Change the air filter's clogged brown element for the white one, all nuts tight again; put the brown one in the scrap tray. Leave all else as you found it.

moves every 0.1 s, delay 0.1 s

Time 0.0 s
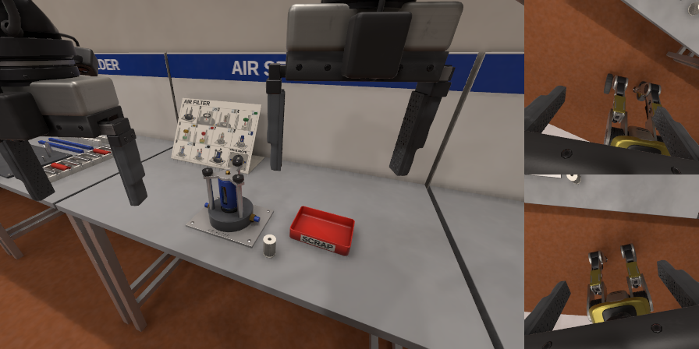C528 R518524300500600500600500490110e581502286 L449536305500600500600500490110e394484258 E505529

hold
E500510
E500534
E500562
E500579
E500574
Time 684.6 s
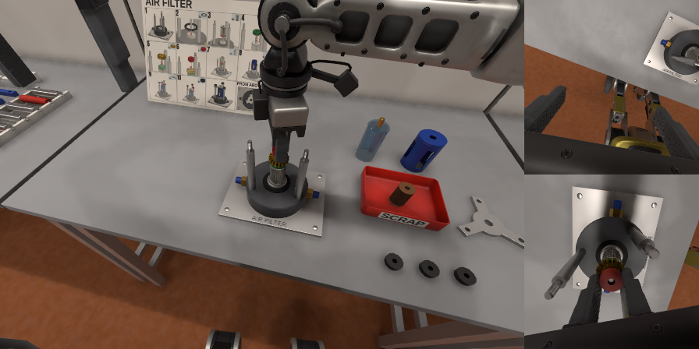C551 R508573323500600500504500400027e576520299 L449531307500600500600500491110e395478259 E505550

R501500499500538500500
R501500499500539500500
R501500499500539500500
R500500499500539500500
R500500499500539500500
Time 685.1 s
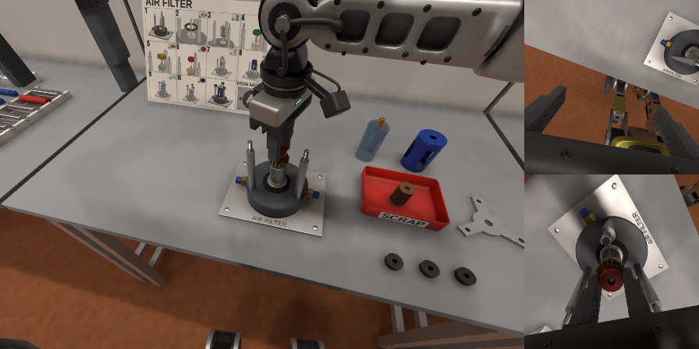C551 R508573323500600500444500417027e576519298 L449531307500600500600500491110e395478259 E505550

R500500499500539500500
R500500499500538500500
R500500499500538500500
R500500499500539500500
R500500499500539500500
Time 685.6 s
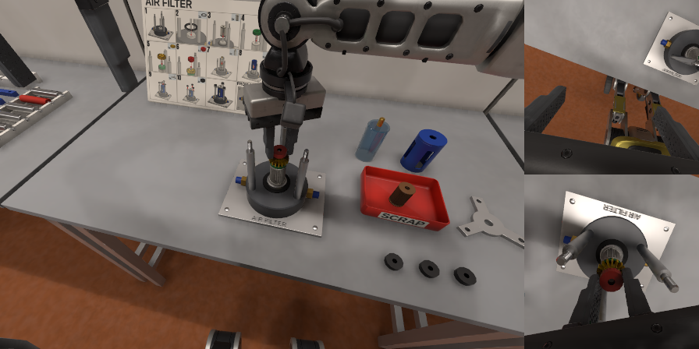C551 R508573323500600500402500481027e576518298 L449531307500600500600500491110e395478259 E505550

R500500499499539500500
R500500499499539500500
R500500499500538500500
R500500499500538500500
R500500499500538500500
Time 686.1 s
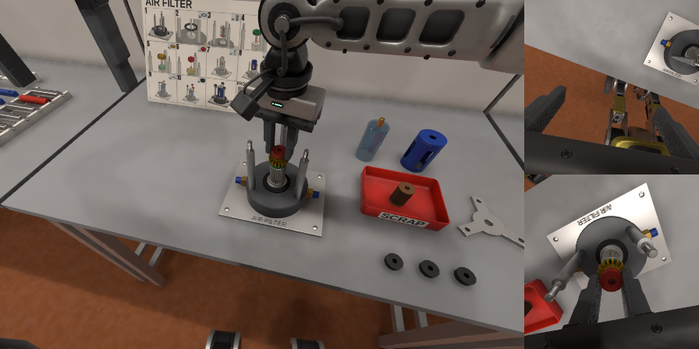C551 R508573323500600500410500544027e576517298 L449531307500600500600500491110e395478259 E505550

R500500499500538500500
R500500499500538500500
R500500499500538500500
R500500499500538500500
R500500499500538500500
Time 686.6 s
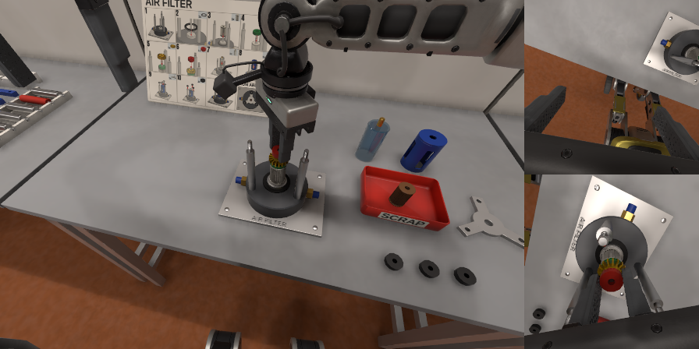C551 R508573323500600500467500594027e576515298 L449531307500600500600500491110e395478259 E505550

R500500499500530500500
R500500499500519500500
R500500499500512500500
R500500499500510500500
R500500499500508500500
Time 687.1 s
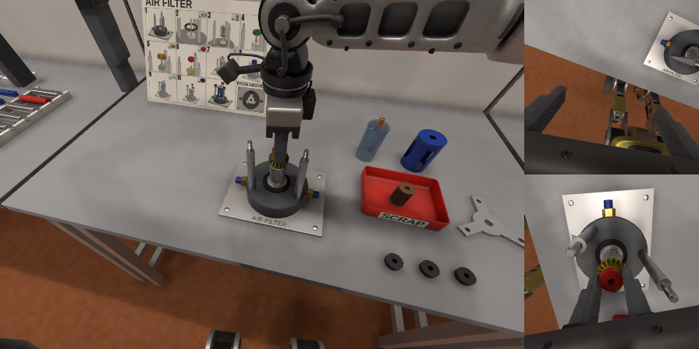C551 R508573323500600500509500600027e576514298 L449531307500600500600500491110e395478259 E505550

hold
hold
hold
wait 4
R500500500500500500515
hold
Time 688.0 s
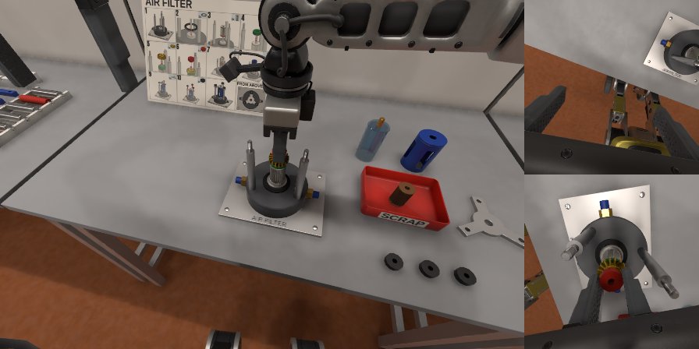C551 R508573323500600500514500599033e576513298 L449531307500600500600500491110e395478259 E505550

hold
hold
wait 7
R500500500500495500500
R500500500500483500500
R500500500500473500500
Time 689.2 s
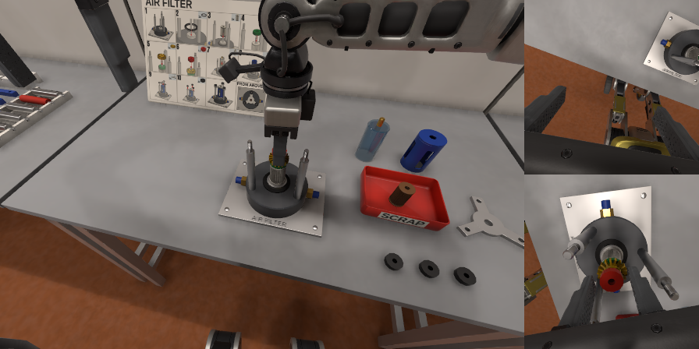C551 R508573323500600500512500599042e576514298 L449531307500600500600500491110e395478259 E505550

R500500500500470500500
R500500500500469500500
R500500500500469500500
R500500500500469500500
R499500500500469500500
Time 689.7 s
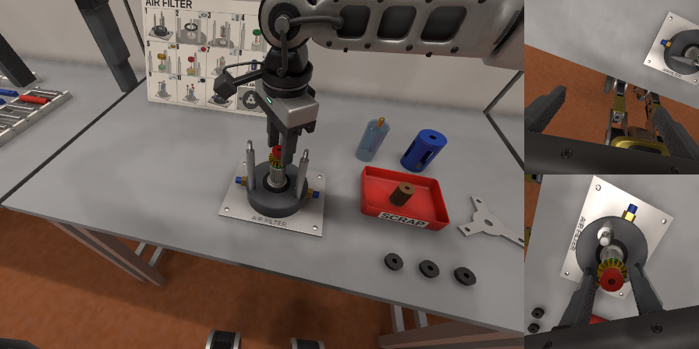C551 R508573323500600500453500589042e576515298 L449531307500600500600500491110e395478259 E505550

R499500500500469500500
R500500500500469500500
R500500500500469500500
R500500499500469500500
R500500500500469500500
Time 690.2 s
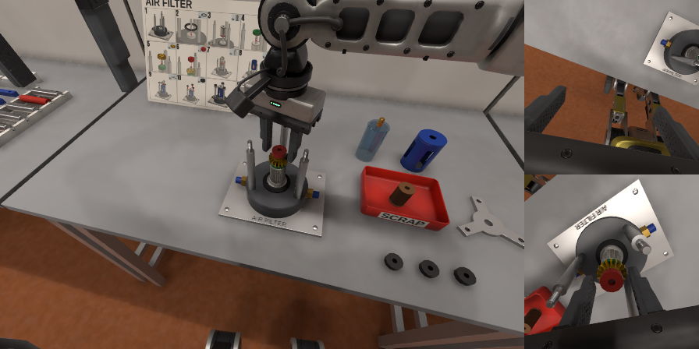C551 R508573323500600500415500553042e576517298 L449531307500600500600500491110e395478259 E505550

R500500500500469500500
R500500500500469500500
R500500500500469500500
R501500501500469500500
R501500501500469500500
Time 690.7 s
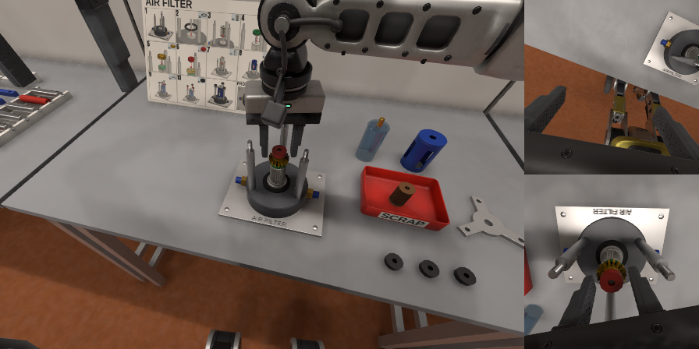C551 R508573323500600500400500492042e576519298 L449531307500600500600500491110e395478259 E505550

R500500500500469500500
R499500500500469500500
R499500500500469500500
R500500500500469500500
R500500500500469500500
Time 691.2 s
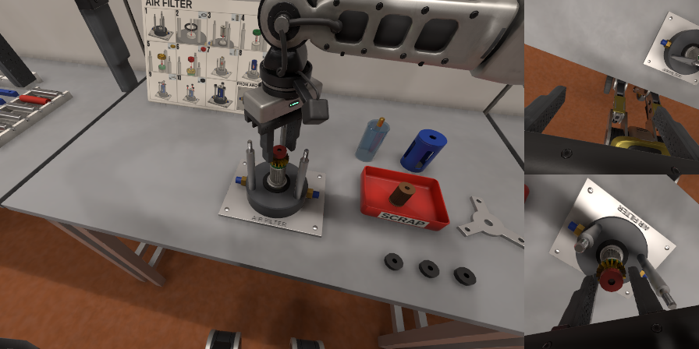C551 R508573323500600500421500439042e576520299 L449531307500600500600500491110e395478259 E505550

R500500500500469500500
R500500500500469500500
R500500500500469500500
R500500500500469500500
R500500499500473500500
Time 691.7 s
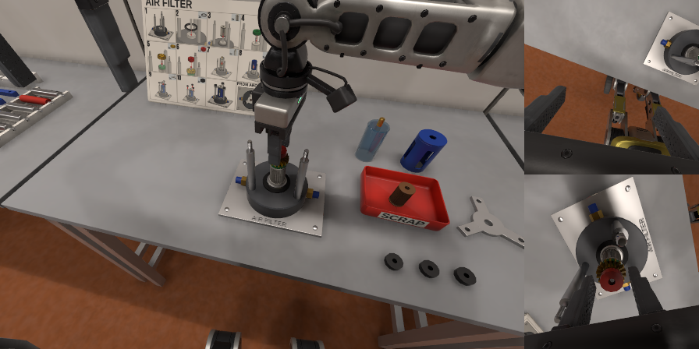C551 R508573323500600500467500405042e576521299 L449531307500600500600500491110e395478259 E505550

R500500499500485500500
hold
hold
hold
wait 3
R500500501500500500496
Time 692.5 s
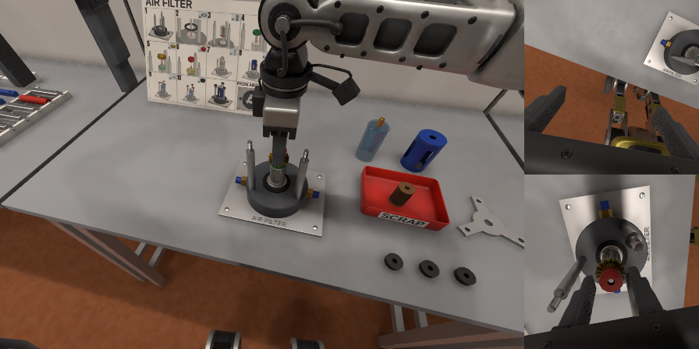C551 R508573323500600500486500401042e576522299 L449531307500600500600500491110e395478259 E505550

hold
R500500500500500500496
hold
R500500500500500500496
hold
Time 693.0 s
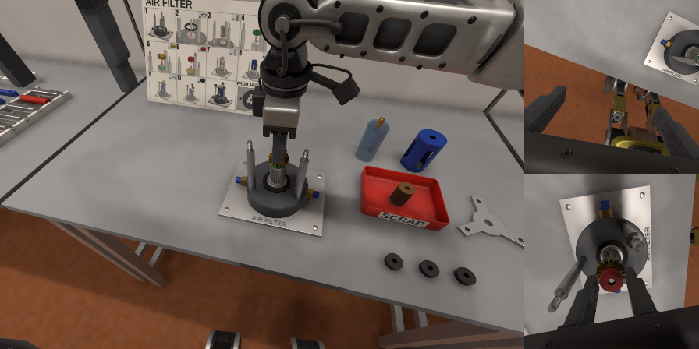C551 R508573323500600500486500401030e576522299 L449531307500600500600500491110e395478259 E505550

R500500500500500500496
hold
R500500500500500500496
hold
R500500500500500500496
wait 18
R500500500500506500500
R500500500500522500500
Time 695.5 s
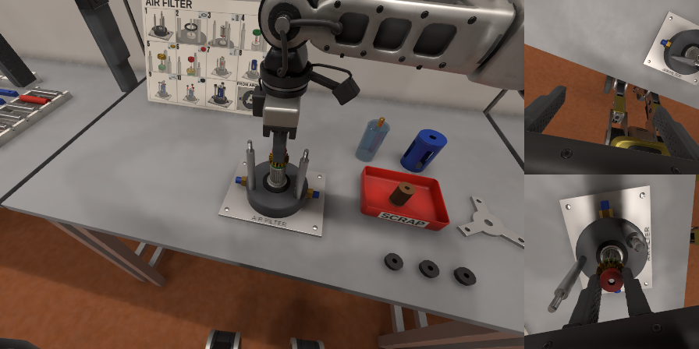C551 R508573323500600500485500401027e576522299 L449531307500600500600500491110e395478259 E505550

R500500500500535500500
R500500500500539500500
R500500500500540500500
R500500500500540500500
R500500500500540500500
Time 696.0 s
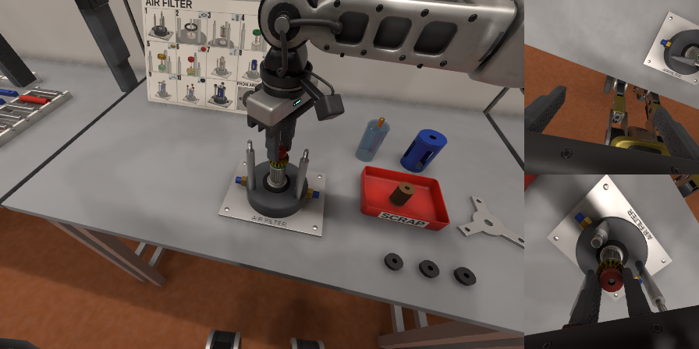C551 R508573323500600500434500425027e576521299 L449531307500600500600500491110e395478259 E505550

R500500500500540500500
R500500500500540500500
R500500500500540500500
R500500500500541500500
R500500500500541500500
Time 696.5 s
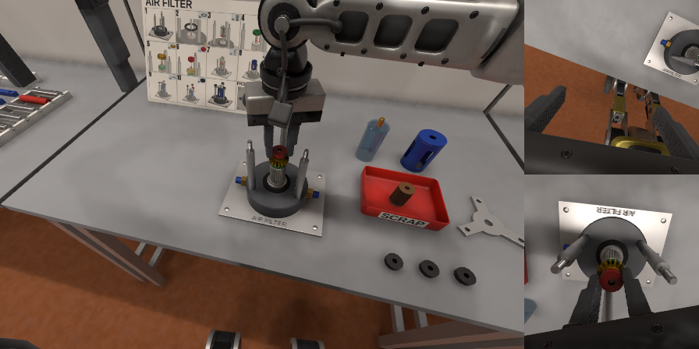C551 R508573323500600500400500497027e576520299 L449531307500600500600500491110e395478259 E505550

R500500500500540500500
R500500500500540500500
R501500500500540500500
R501500500500540500500
R501500500500540500500
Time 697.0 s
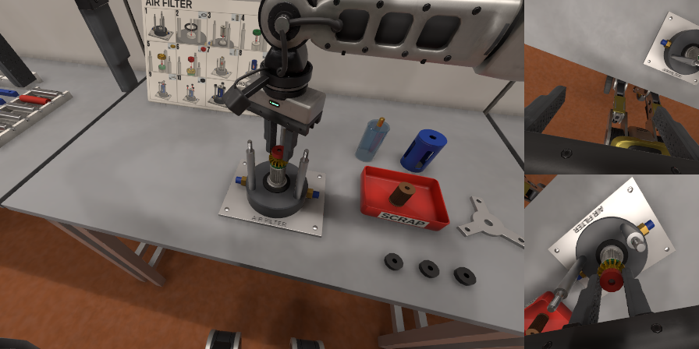C551 R508573323500600500425500566027e576519298 L449531307500600500600500491110e395478259 E505550

R500500500500540500500
R500500500500540500500
R500500500500540500500
R500500500500541500500
R500500500500534500500
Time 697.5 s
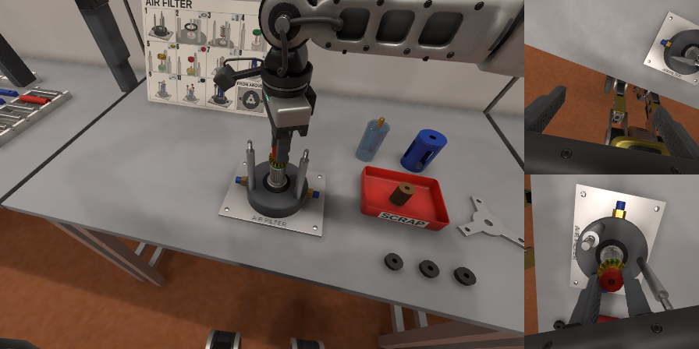C551 R508573323500600500490500600027e576517298 L449531307500600500600500491110e395478259 E505550

R500500500500519500500
hold
hold
R500500500500500500515
hold
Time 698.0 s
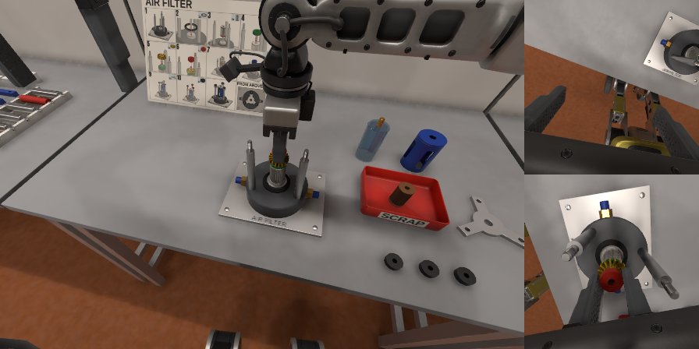C551 R508573323500600500515500599027e576517298 L449531307500600500600500491110e395478259 E505550

hold
hold
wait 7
R500500500500495500500
R500500500500483500500
R500500500500473500500
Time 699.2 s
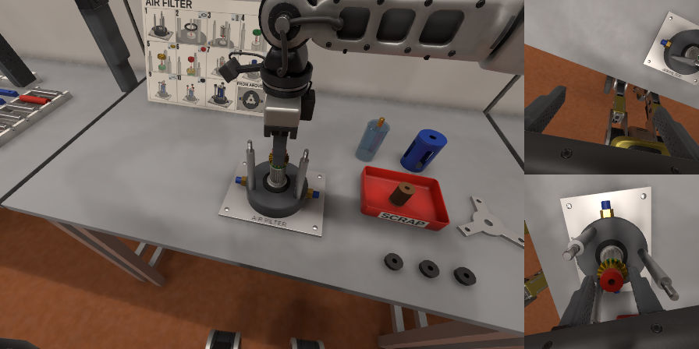C551 R508573323500600500509500600042e576517298 L449531307500600500600500491110e395478259 E505550

R500500500500470500500
R500500500500469500500
R500500500500469500500
R500500500500469500500
R500500500500469500500
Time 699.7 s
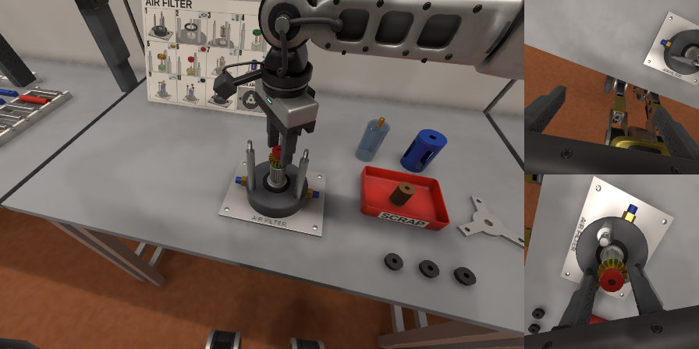C551 R508573323500600500454500589042e576518298 L449531307500600500600500491110e395478259 E505550

R500500500500469500500
R500500500500469500500
R500500500500469500500
R500500500500469500500
R500500500500469500500
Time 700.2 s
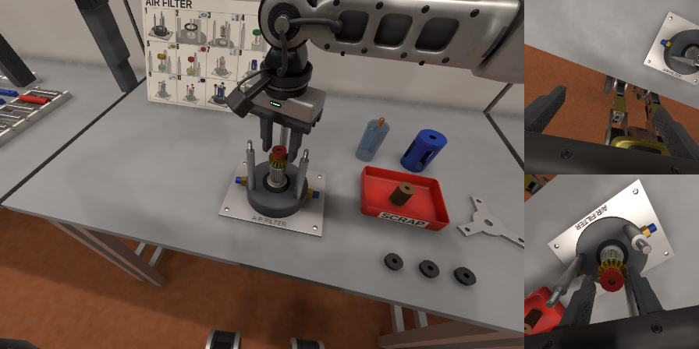C551 R508573323500600500413501549042e576519299 L449531307500600500600500491110e395478259 E505550

R500500500500469500500
R500500500500469500500
R500500500500469500500
R500500500500469500500
R500500500500469500500
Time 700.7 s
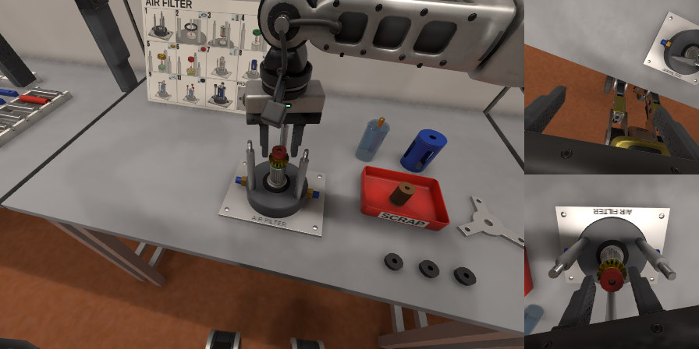C551 R508573323500600500400500493042e576521299 L449531307500600500600500491110e395478259 E505550

R499500500500469500500
R499500500500469500500
R500500500500469500500
R500500500500469500500
R500500500500469500500
